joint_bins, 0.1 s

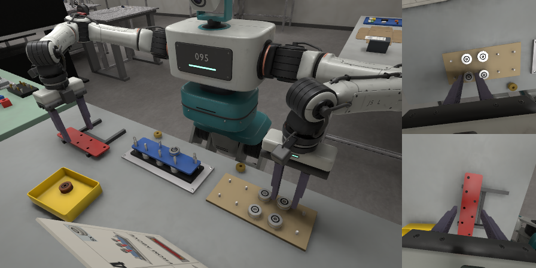R joints 116 59 -109 104 -77 90 -46, 445 -309 56, 0 0 -100, -100 2 0, 72. L joints 109 79 -99 122 98 -96 -137, 353 350 39, -1 0 -100, -2 -100 0, 36. Torso joints 267. Base. Camera 741 391 492, -66 -46 -60, -54 84 -5

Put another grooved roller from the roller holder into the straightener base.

128 128 128 128 128 128 128 143 126 129 127 129 126 131 128 72 128 128 128 128
